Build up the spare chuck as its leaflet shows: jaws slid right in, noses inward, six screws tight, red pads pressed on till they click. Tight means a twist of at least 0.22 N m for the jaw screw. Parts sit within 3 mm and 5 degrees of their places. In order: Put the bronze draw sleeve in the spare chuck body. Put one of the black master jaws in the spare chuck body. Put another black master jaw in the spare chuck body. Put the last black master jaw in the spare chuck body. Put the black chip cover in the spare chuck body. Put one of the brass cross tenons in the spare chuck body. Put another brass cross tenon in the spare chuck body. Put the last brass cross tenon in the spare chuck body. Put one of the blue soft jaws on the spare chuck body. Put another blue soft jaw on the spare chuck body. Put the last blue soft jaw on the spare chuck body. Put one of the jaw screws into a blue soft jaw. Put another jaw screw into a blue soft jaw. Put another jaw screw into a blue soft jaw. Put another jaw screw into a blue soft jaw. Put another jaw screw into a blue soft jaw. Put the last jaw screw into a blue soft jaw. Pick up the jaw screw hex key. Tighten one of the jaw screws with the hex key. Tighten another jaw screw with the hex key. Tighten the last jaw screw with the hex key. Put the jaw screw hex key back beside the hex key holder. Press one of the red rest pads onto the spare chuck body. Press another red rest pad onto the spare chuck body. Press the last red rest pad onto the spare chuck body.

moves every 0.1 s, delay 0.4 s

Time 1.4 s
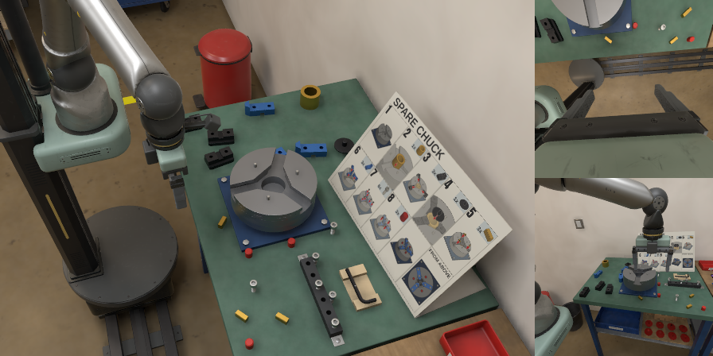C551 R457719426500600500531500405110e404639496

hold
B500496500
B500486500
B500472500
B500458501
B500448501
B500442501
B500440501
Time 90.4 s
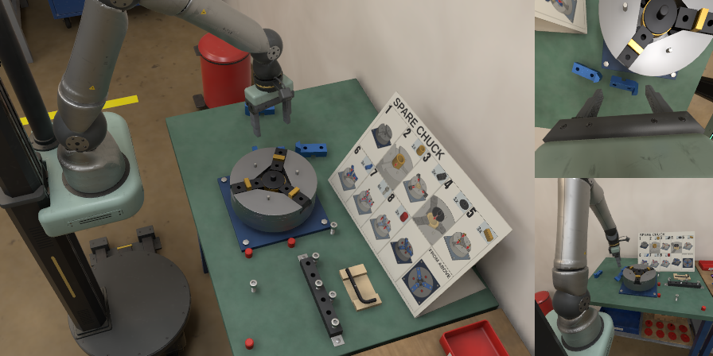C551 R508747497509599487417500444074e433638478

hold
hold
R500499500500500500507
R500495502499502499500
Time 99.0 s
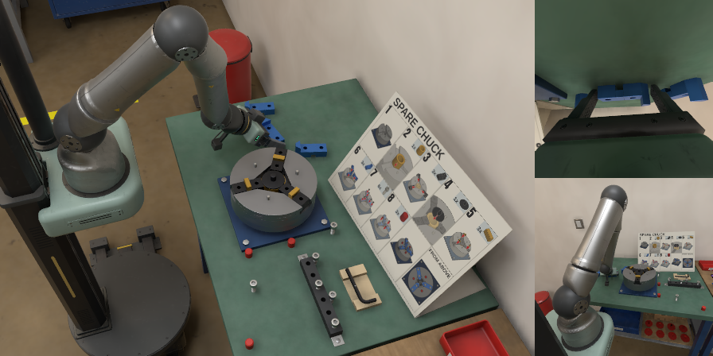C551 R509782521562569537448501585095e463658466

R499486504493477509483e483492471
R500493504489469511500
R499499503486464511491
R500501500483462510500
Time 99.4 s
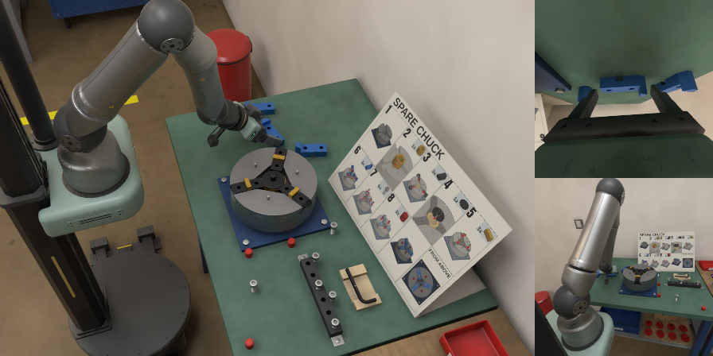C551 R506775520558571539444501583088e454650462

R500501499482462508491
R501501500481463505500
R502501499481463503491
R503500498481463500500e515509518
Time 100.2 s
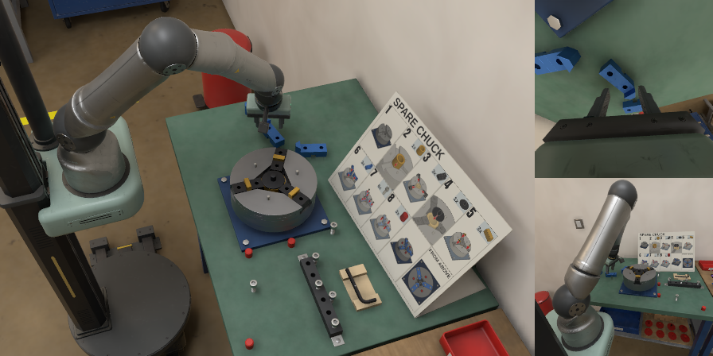C551 R506773521499597524400501491051e461657457

R502509500497493498500
R500507500
hold
R500500500500500500500
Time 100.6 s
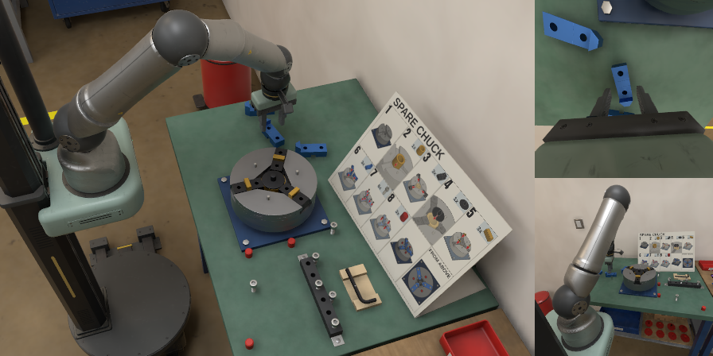C551 R508773520498600503412500453045e463658464

hold
hold
hold
hold
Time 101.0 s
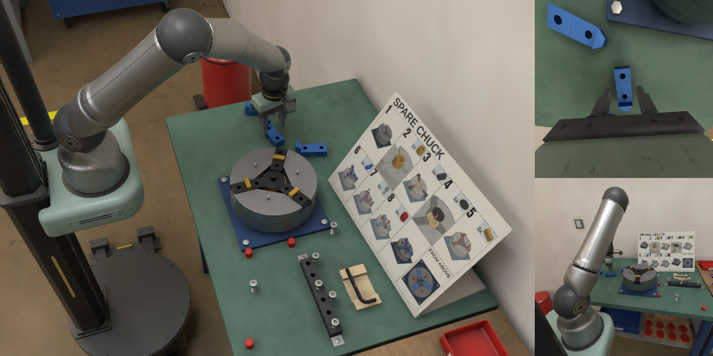C551 R508776520500600500415500447045e464659466

R500507499e505504498
R500514499e508508500
R501516500e507508502
R500513500e506506503
R500507500e504503502
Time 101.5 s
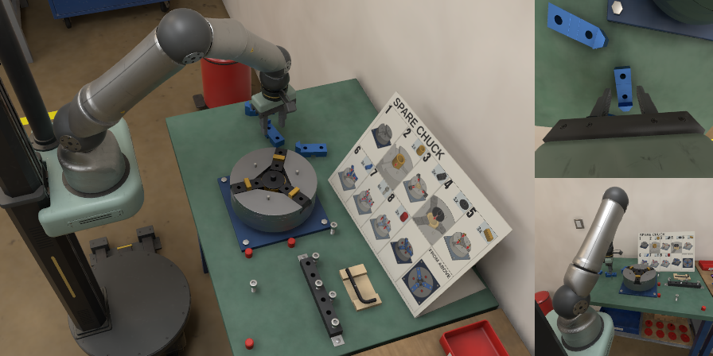C551 R508777520500600500415500447045e465660466

Re501501501
hold
R500500500500500499460
R500500500500500500460
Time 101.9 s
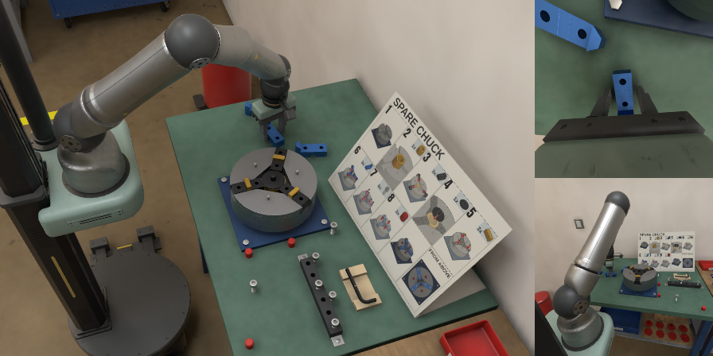C551 R509782519500600500415500447045e468662466

R499500500500500500463
hold
R500500500
hold
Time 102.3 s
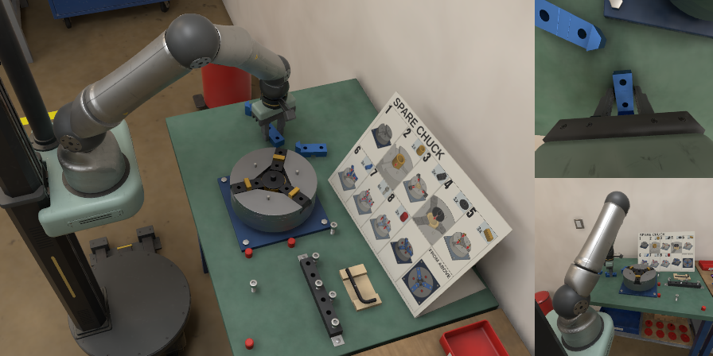C551 R508782520500600500415500447030e468662467

hold
hold
R500491500
R500480500
R500463499e483484491
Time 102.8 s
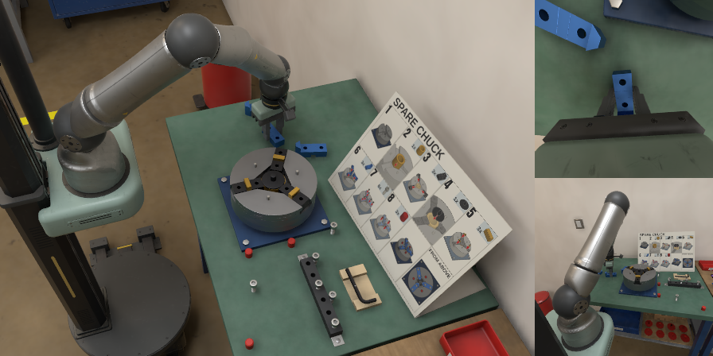C551 R508782519500600500415500447030e468662467

R501449497e476479488
R503444485500498500500e471477484
R505449471500497501500e469479480
R508464455500495501500e473485475
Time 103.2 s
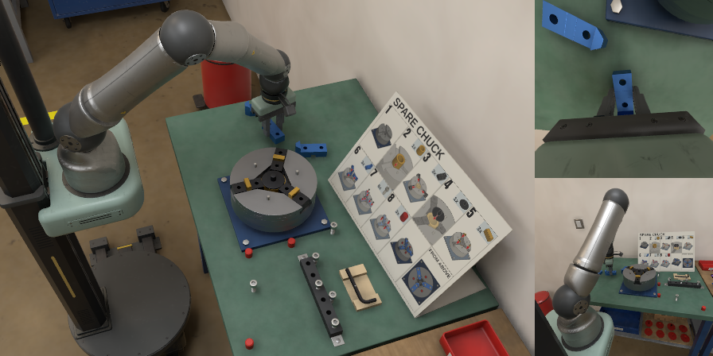C551 R509773519501600500415500447030e463658465

R510479445500493500500e478492472
R511488439500493500500e482496471
R510492437500493500500e485499472
R511494437500493500500e487501473
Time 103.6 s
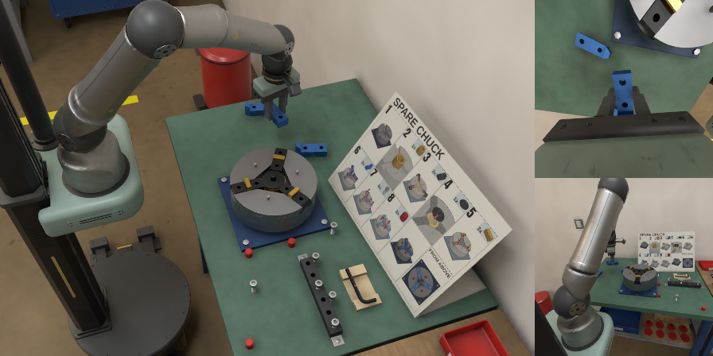C551 R510752507500600500418500443030e450649456

R511494438499493500500e489503474
R510494440499493500500e490505475
R509496445500493500500e492507476
R508502454500495500500e497508480
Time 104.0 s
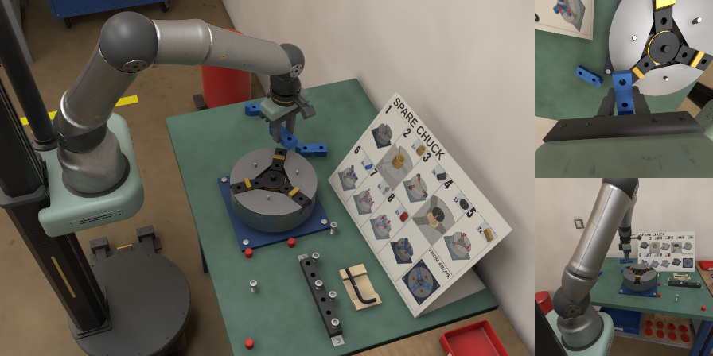C551 R514749484500600501424501435030e444648447

R506509466499496500500e501509484
R503514482e504508490
R501514494500499500500e505506495
R501508499
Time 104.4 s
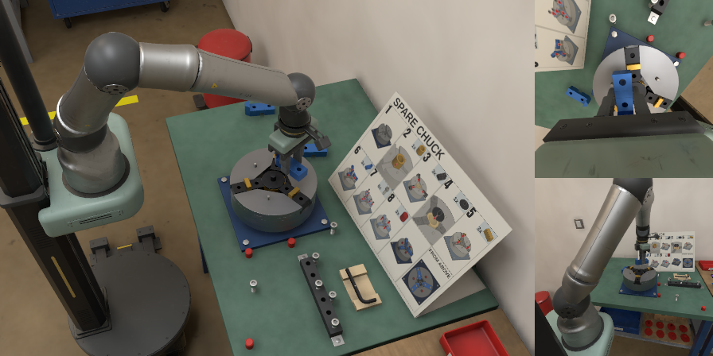C551 R519747456500600501431501427030e440651433

hold
hold
hold
hold
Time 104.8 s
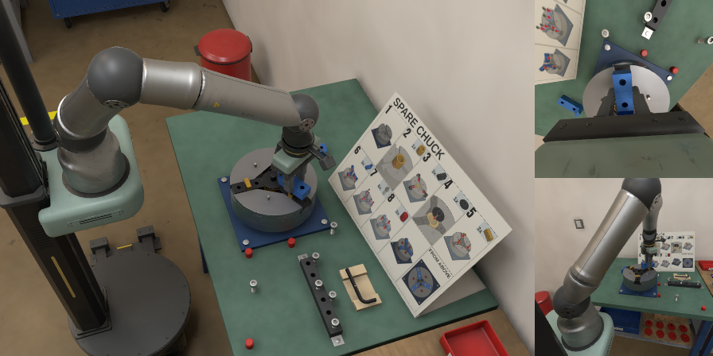C551 R520752451500600500433500426030e441654430

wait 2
R499501500
R499503500
R500505500
R500505500
R500505500
R500504500
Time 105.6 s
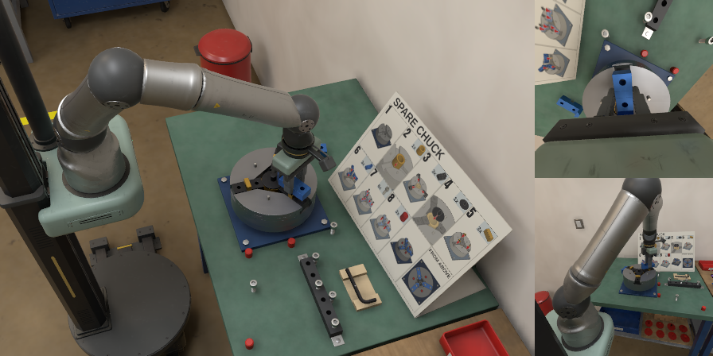C551 R520753451500600500433500426030e441654430

R500504500
R500504500
R500504500
hold
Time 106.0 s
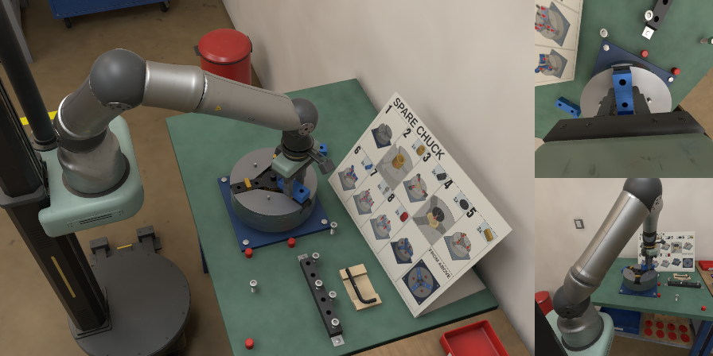C551 R520755451500600500433500426030e442655430

hold
R500500500
hold
hold
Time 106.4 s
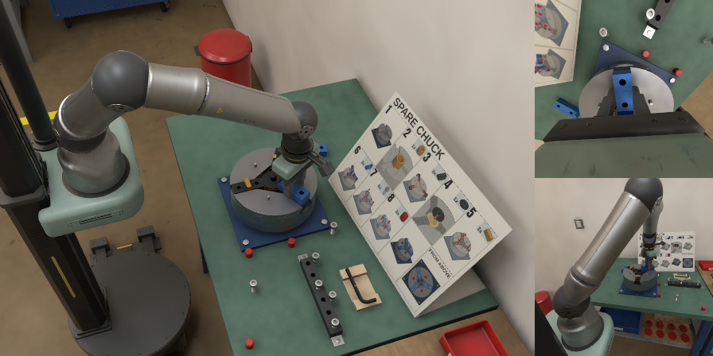C551 R520756451500600500433500426030e443655429

hold
R500500500500500500510
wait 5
R500492500
R501483501
R502472509500497500500
R505468520500492500500
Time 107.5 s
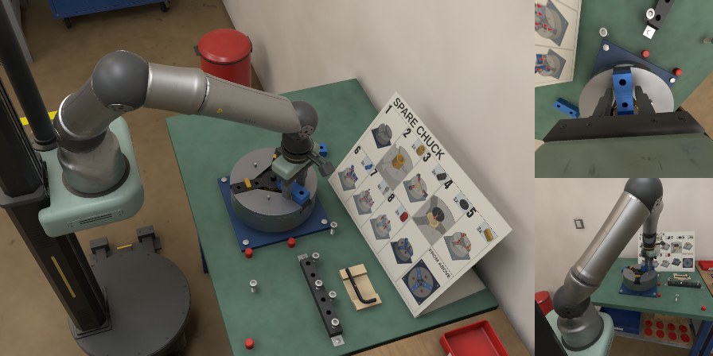C551 R520757451500600500433500426040e443655429

R509483534500486500500e509501508
R513504545500482500503e524511506
R516518552500479500500e533517509
R515523555500477500500e537521513
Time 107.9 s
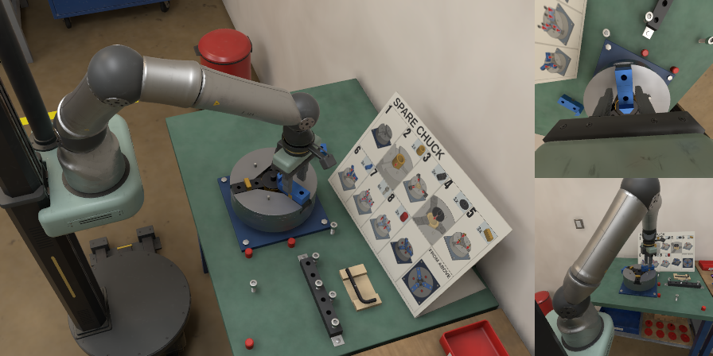C551 R521747454500600500436500423040e441652433

R515525556500477500500e538523516
R515525555500478500500e538525519
R514526553500479500500e536526521
R513529548500480499500e533527522
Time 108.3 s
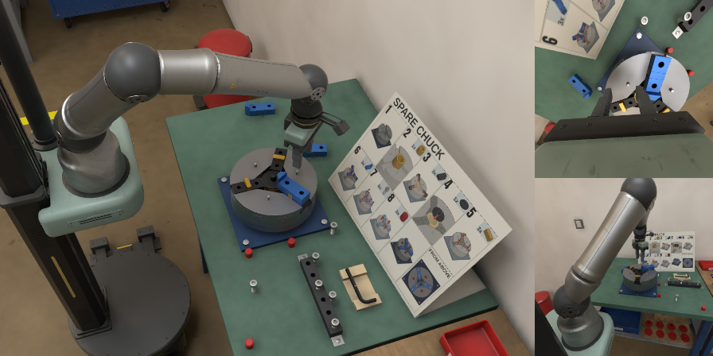C551 R526750474500600500460500408043e454658437

R510534535500486499500
R506536521500492500500
R503528509501496500500
R501518502
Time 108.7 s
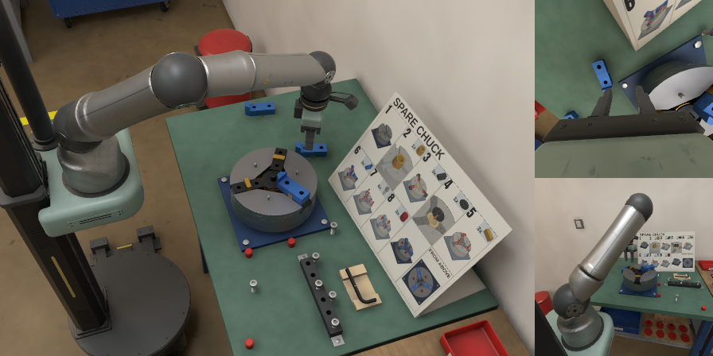C551 R533761498500600500492500400043e470670446

R499508499500500499500
R499503500
hold
hold
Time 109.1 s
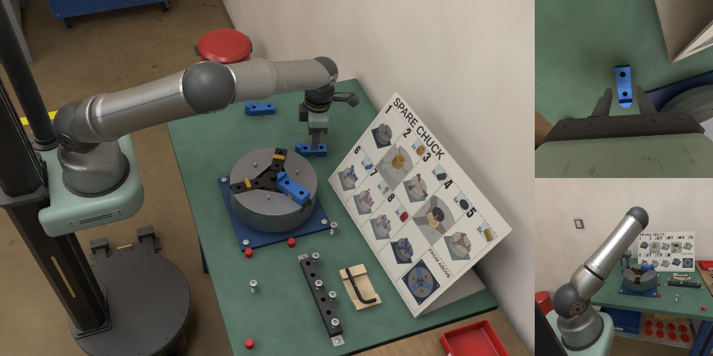C551 R535774506499600500504500400043e476677450

hold
hold
hold
R501506500
R501513500
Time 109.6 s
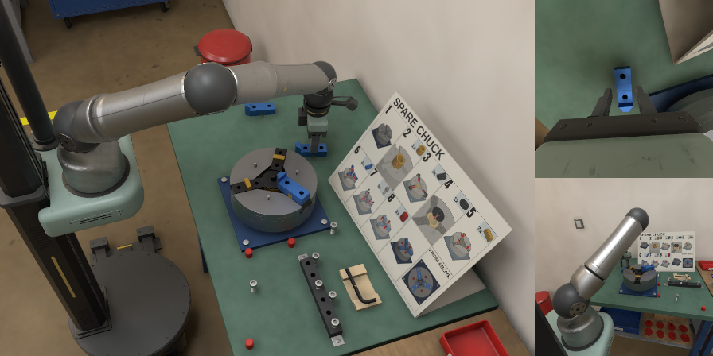C551 R535776506500600500504500400043e476677450

R501515500e505510498
R500513499
R500508499
R500502500500499500500
hold
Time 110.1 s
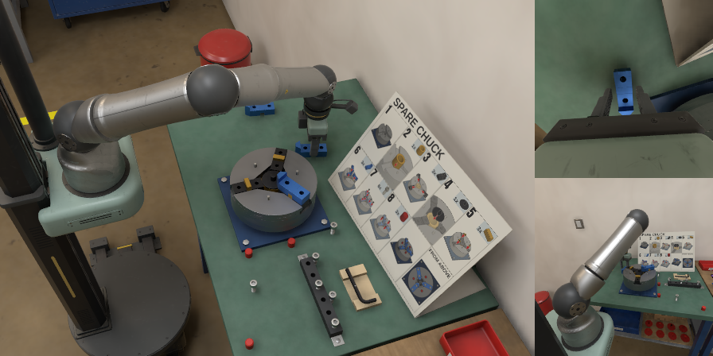C551 R536780506500600500504500400043e478680450

R500500500
R500500500500500500460
R500500500500500500460
R500500500500500500462
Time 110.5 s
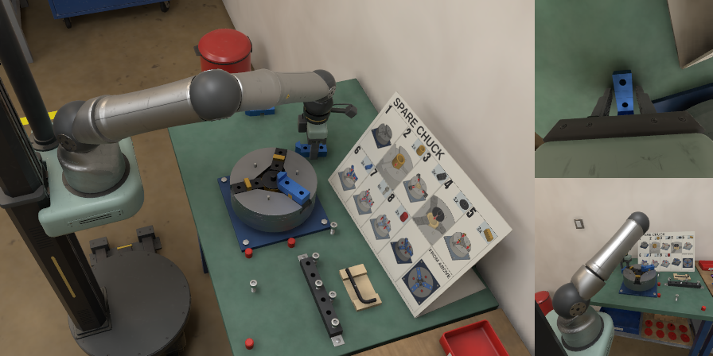C551 R535782506500600500505500400043e478681450

hold
hold
hold
R500492500
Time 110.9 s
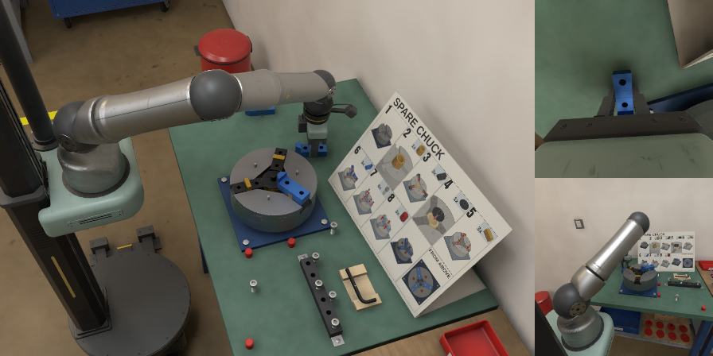C551 R535782506500600500505500400030e478681450

R500481500
R500465500
R499452499500498500500e485479496
R494444493500491500500e480477489
R488446485500481501500
R480461476500470501500
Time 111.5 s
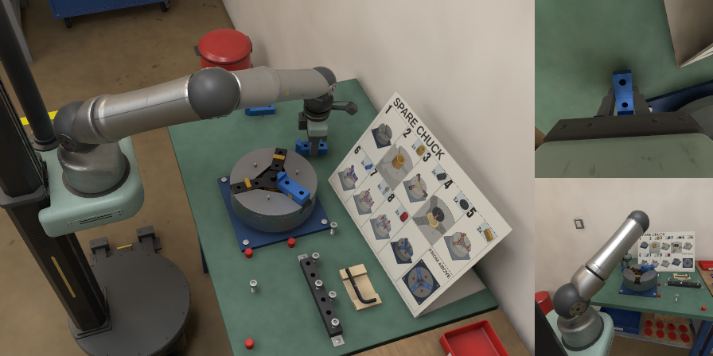C551 R536778506500600500505500400030e477679450

R475476470500461500500e474488467
R473486467500458500500e475494463
R474491468500458501500e476498464
R474493469500459501500e476501465
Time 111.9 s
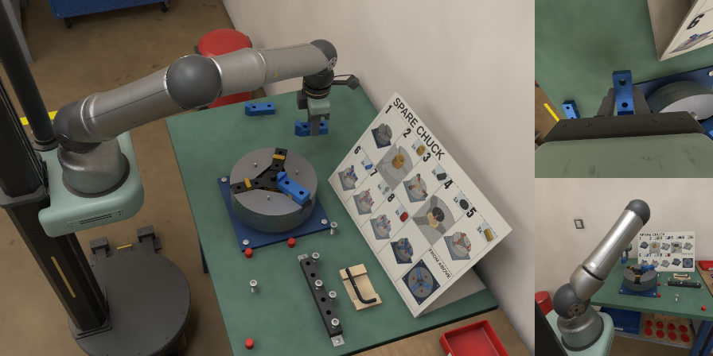C551 R532754501501600500525500403030e465667443

R475495470500461501500e476504467
R479502475500467500500e482507472
R485509482500475500500
R492513490500486500500
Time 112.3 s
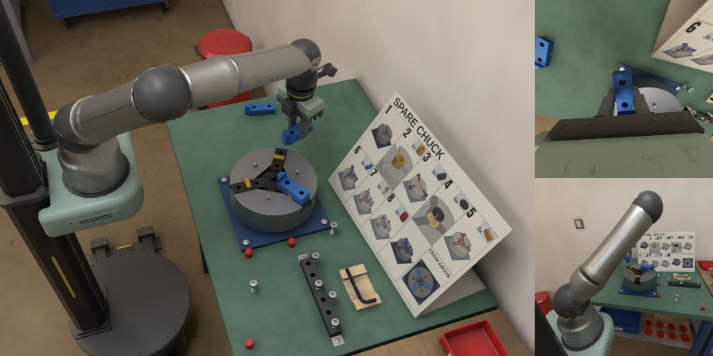C551 R522748489501600500573500431030e457665431

R497513496500495500500
R499508500
hold
R500500500
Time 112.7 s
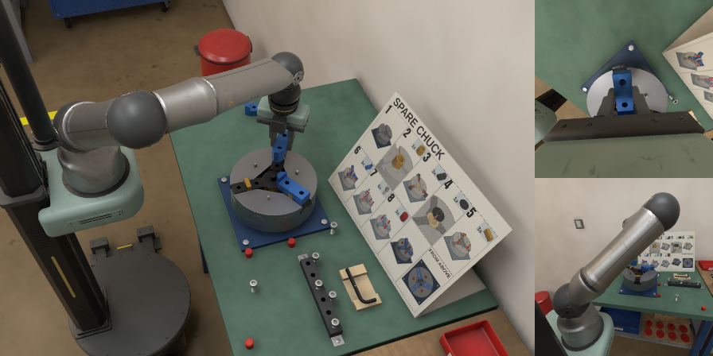C551 R512749478500600500597500474030e448667418

hold
hold
hold
hold
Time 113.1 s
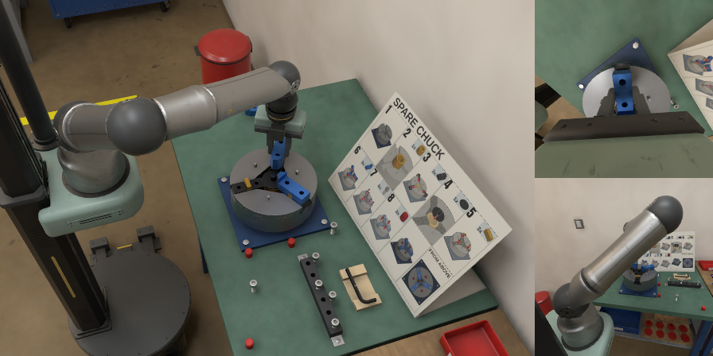C551 R511752477500600500598500479030e449669417

R500501500
R500503500
R501504500
R500504500
R500505500
R500505500
R500504500
R500504500
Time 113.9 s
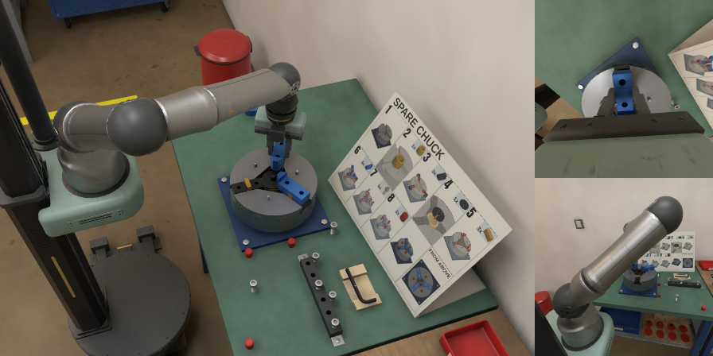C551 R512754477500600500598500479030e449669417

R500503500
hold
hold
R500500500
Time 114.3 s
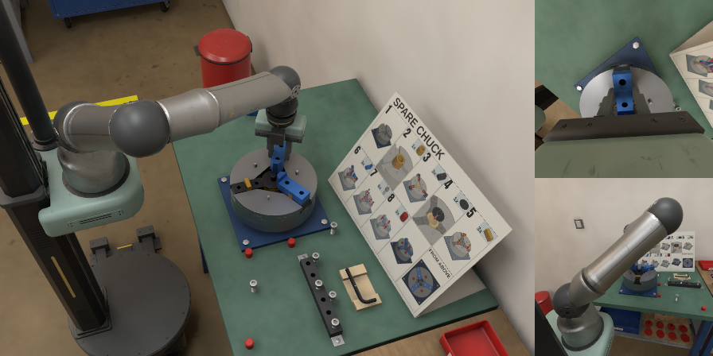C551 R512756477500600500598500479030e450670417

hold
hold
hold
R500500500500500500510
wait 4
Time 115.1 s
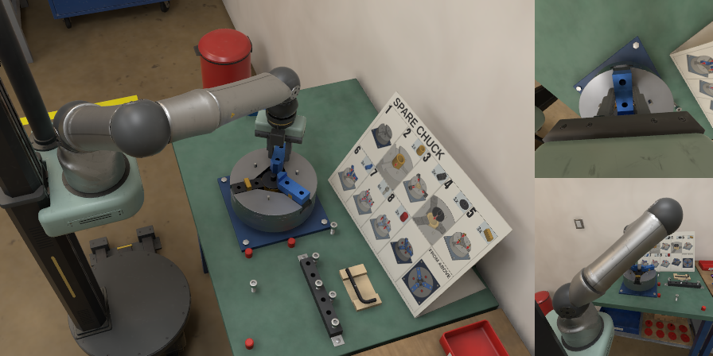C551 R512756477500600500598500479035e450670417

hold
R500493500
R500483500
R500468500
R500456500e487486504
R500453500e488487504
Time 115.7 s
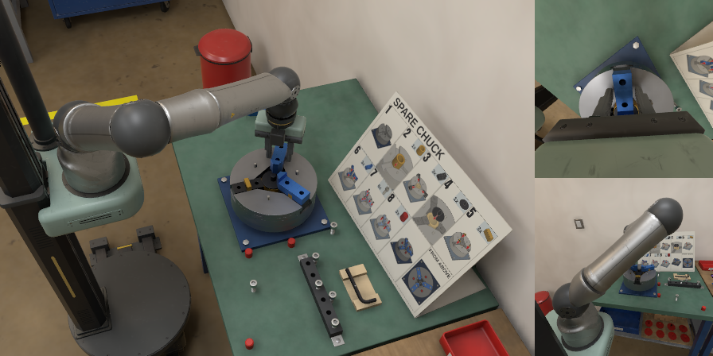C551 R512755477500600500598500479040e449669417

R500459500e490488505
R500471500e494492505
R500483500
R500492500
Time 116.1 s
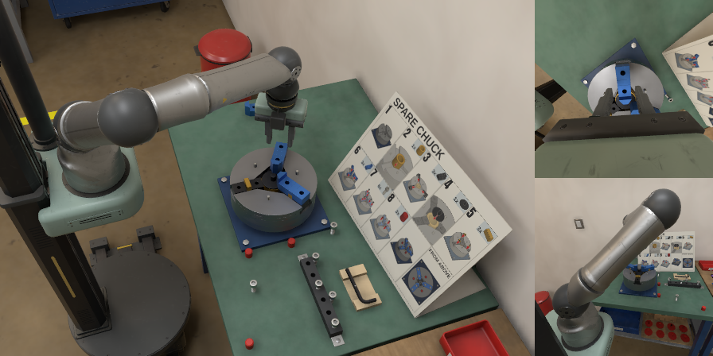C551 R512741477501600500598499479040e445665418

hold
R500500500
hold
hold
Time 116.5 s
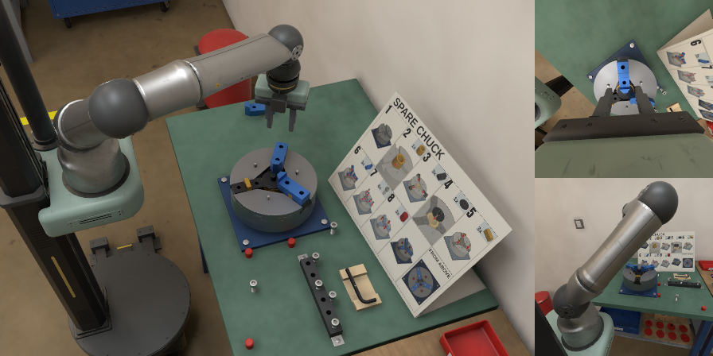C551 R512729477501600500598500479040e442661420

R500501500499500501500
R501503500
R502505501499501500500e502497506
R503508501498503500500e502493510
R504510500497504501500e503492514
R505512499496504501500e504491516
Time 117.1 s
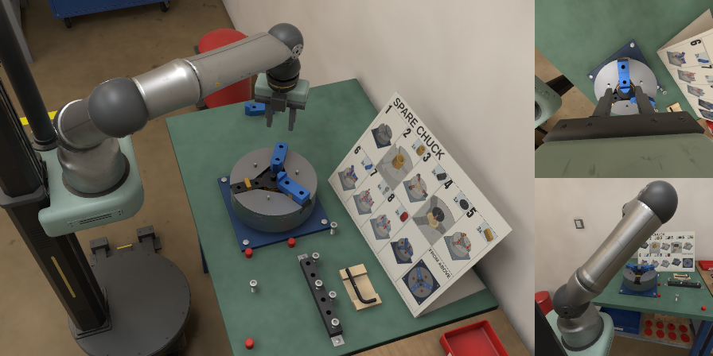C551 R511729477500600500598500479040e442661420

R505513498495505500500e503490518
R506513496494506499500e502488521
R507512494494506498500e501487524
R508510493494506498500e500486527
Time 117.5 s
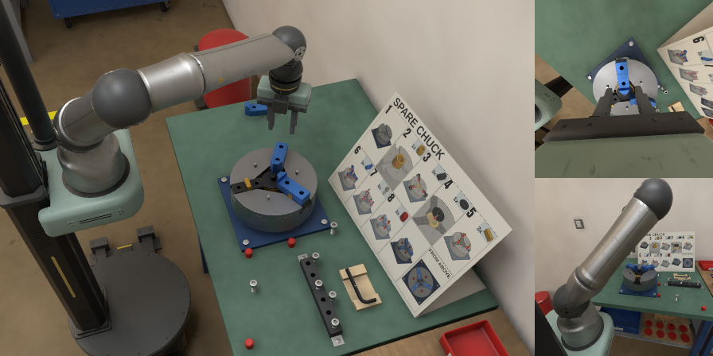C551 R513733477498600496597501474040e444658426

R508508494494505498500e500486530
R508506497494501498500e500486532
R506504503495496499500e500487534
R504502511497492501500e500489535
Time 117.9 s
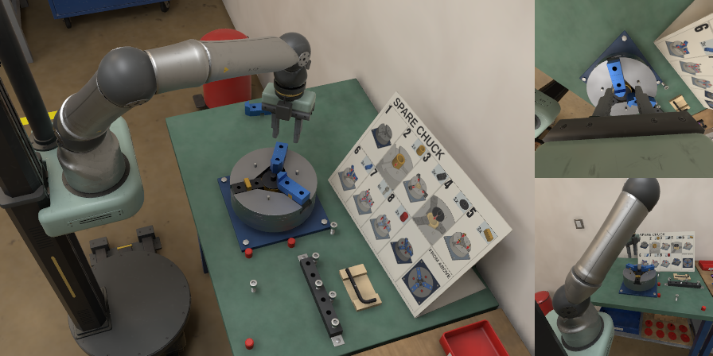C551 R516738476499599489594497467040e445654433

R502500519498487502500e500491534
R500499526499482504500e500493532
R497498531500478505500e500494531
R495498536501475506500e499495530
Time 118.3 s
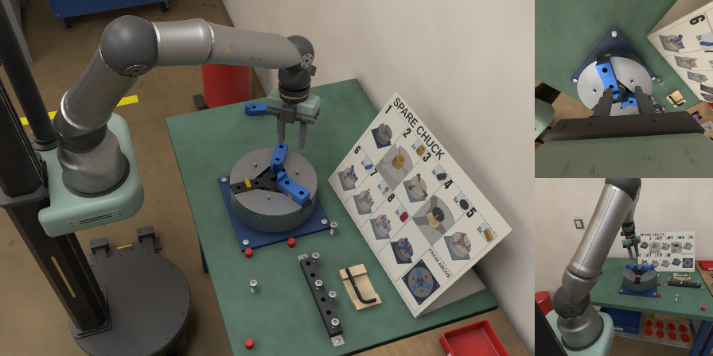C551 R519742475501598480594493468040e445647451

R493498539502474506500e498496529
R492498541503473506500e497497528
R490496540503473506500e495497527
R489495540503473506500e494497526
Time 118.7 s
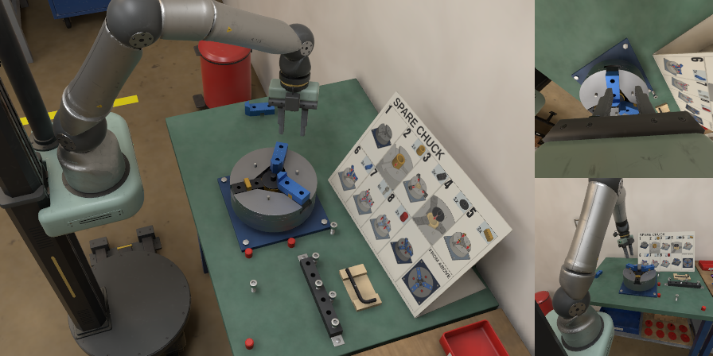C551 R519741487500598479600499496040e445644465

R489494539504473505500e492497525
R489493538504474504500e490497523
R488492537504476503500e490497520
R488492535504477502500e489497518
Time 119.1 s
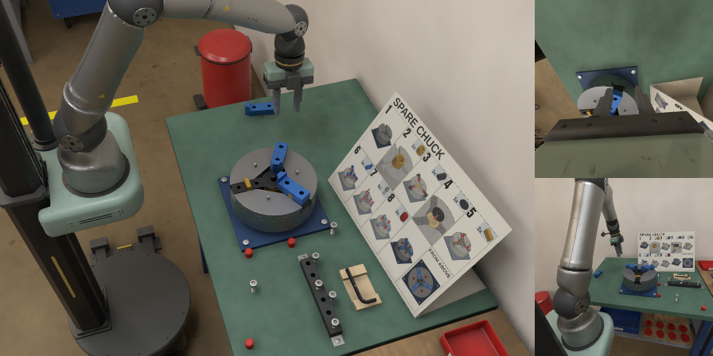C551 R515740505499599483593507537040e444643477

R488492532504477502500e489497517
R488492531504479502500e489498515
R489492528504481501500e489498513
R489492525504483501500e489498510
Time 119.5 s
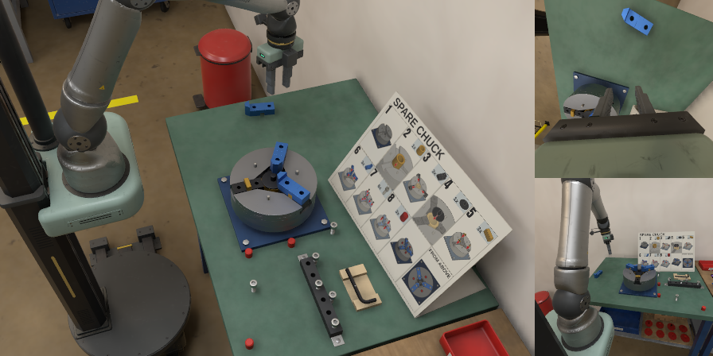C551 R510737522499599489571509570040e439642486

R489492522504485501500e491498509
R491493519503486500500e492498507
R492494516503488500500e493498506
R494496513502491500500e495499505
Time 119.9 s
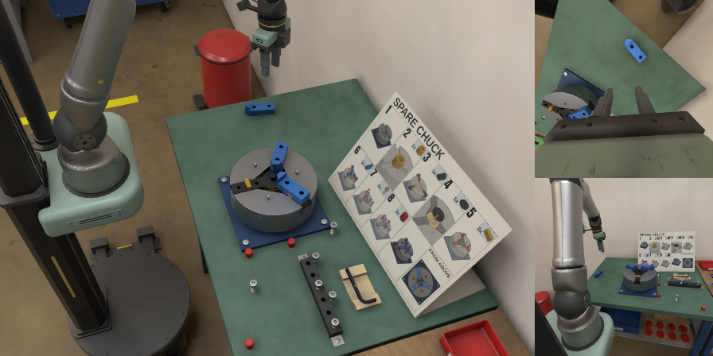C551 R505733535500600494546505589040e434641492

R496497510502494500500e496500503
R497498506501496500500e497500502
hold
hold
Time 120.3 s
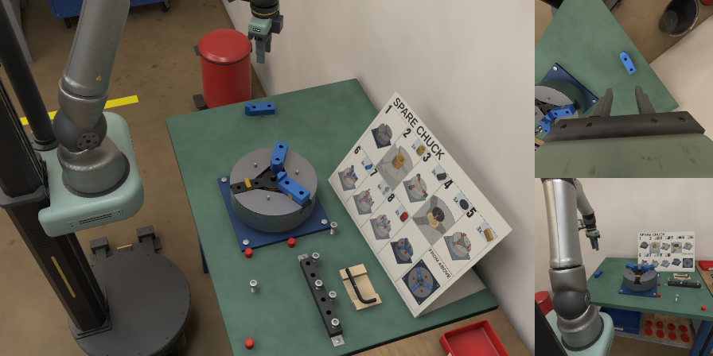C551 R501730543500600499527501596040e431640495

R500500500
hold
hold
R500509500500498500500
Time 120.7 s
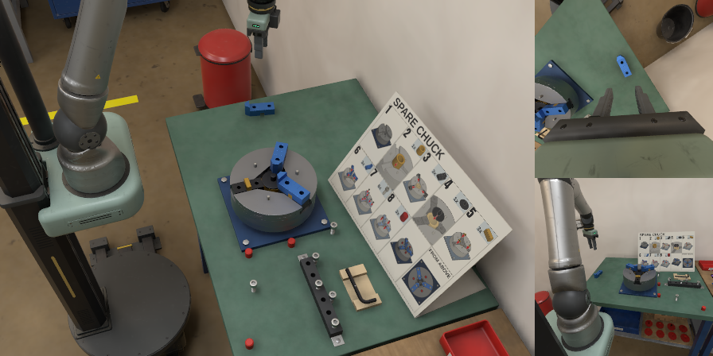C551 R500729545500600500522500597040e431640495

R500521500500495500503
R500538500500491500500
R500552500500488500500
R500562500500487500500
R501563500501486500500
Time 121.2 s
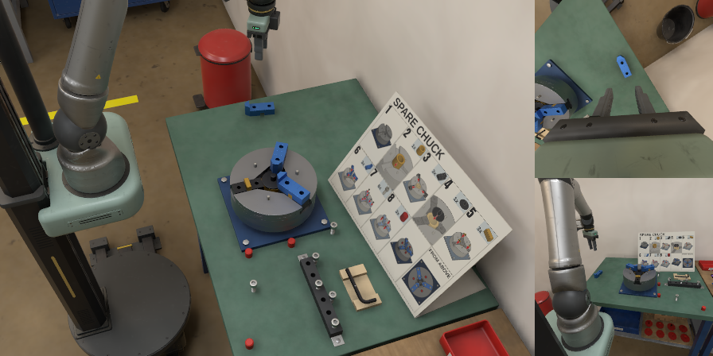C551 R500734545500600500519500598040e432641496

R500557500501487500500
R500549499500489499500
R500534500500492499500
R499520500500495500500
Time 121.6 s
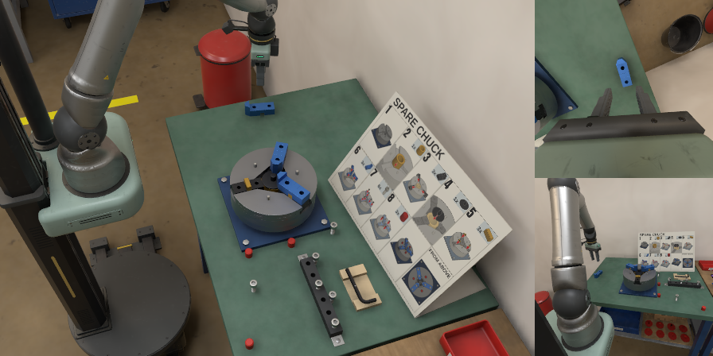C551 R500759545499600500499500600043e442647501

R500509500
R500503500
hold
hold
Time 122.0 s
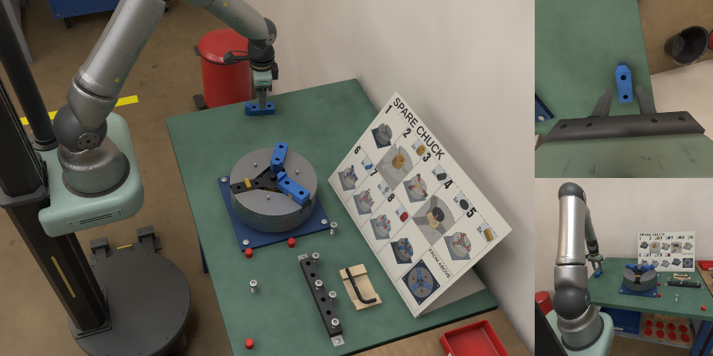C551 R500775545500600500486500599043e450653504

hold
hold
hold
R501507500
